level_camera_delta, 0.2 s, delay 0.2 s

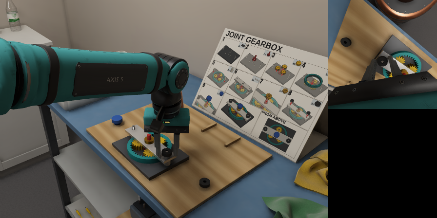R 5 523 660, 0 100 0, -100 0 5, 35. Camera 591, 0 51 86, 100 1 0

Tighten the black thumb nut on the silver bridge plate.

R500500500500387500500
